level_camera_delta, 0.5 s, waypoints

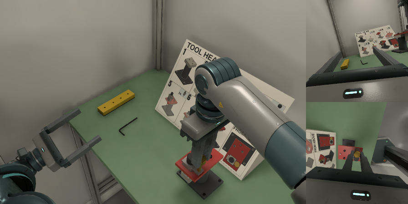R 123 593 419, 0 100 -1, -77 -1 -64, 25. L -220 689 619, 78 -23 58, 61 10 -79, 128. Base. Camera 788, 0 69 73, 100 0 0

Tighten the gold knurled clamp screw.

R501499499500648499475 L500500500 B500500500
